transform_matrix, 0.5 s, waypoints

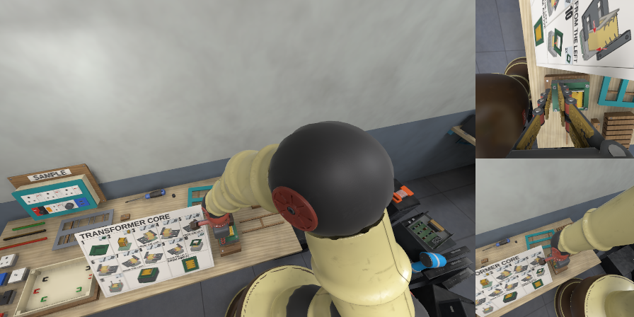R 336 170 894, 0 -1 -100, 100 3 0, 15. Base. Camera 51 176 1684, 64 -15 -75, -22 -97 0
matrix: -0.033 0.999 0.004 0.336 0.999 0.033 -0.008 0.170 -0.008 0.004 -1.000 0.894; gripper: 0.015
base: 0.000 0.000 0.000

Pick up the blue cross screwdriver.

matrix: -0.034 0.999 0.006 0.362 0.999 0.034 0.020 0.157 0.020 0.007 -1.000 0.934; gripper: 0.040
